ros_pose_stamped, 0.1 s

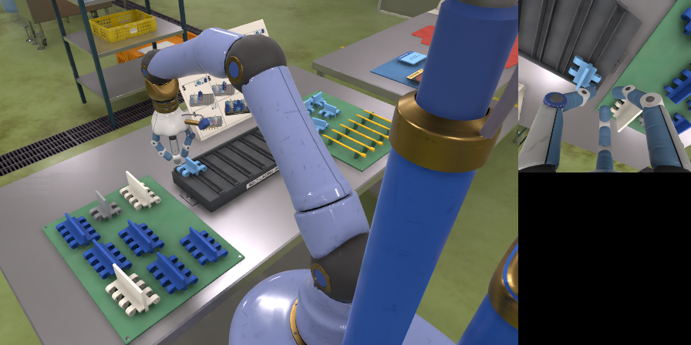R 620 -56 112, 2 -4 -100, -2 100 -5, 28, tips 0 -23 147, 19 11 146, -19 11 146. Base. Camera -131 369 725, 56 -54 -62, -69 -72 0
pose: {position: {x: 0.6200, y: -0.0561, z: 0.1125}, orientation: {x: -0.011, y: 1.000, z: -0.022, w: 0.008}}
gripper: {position: 0.0277}
thumb: {thumb_x: 0.0000, thumb_y: -0.0225, thumb_z: 0.1466}
index: {index_x: 0.0185, index_y: 0.0106, index_z: 0.1461}
middle: {middle_x: -0.0186, middle_y: 0.0111, middle_z: 0.1460}
base: {forward: 0.0000, left: 0.0000, turn_left: 0.000}

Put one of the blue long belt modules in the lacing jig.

pose: {position: {x: 0.6271, y: -0.0062, z: 0.1119}, orientation: {x: -0.009, y: 1.000, z: -0.019, w: 0.004}}
gripper: {position: 0.0295}
thumb: {thumb_x: 0.0000, thumb_y: -0.0223, thumb_z: 0.1466}
index: {index_x: 0.0194, index_y: 0.0116, index_z: 0.1471}
middle: {middle_x: -0.0196, middle_y: 0.0111, middle_z: 0.1470}
base: {forward: 0.0000, left: 0.0001, turn_left: 0.000}
